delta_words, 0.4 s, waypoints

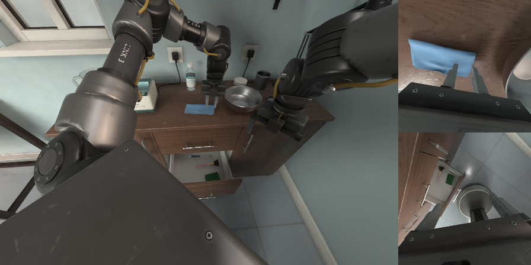R 219 345 265, 0 100 0, 76 0 -65, 110. L 62 427 554, -3 100 0, 100 3 -8, 32. Camera 1264, 0 76 65, 100 0 0

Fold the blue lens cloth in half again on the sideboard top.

R left 1 L right 6 down 25 near 1 tipaway 1
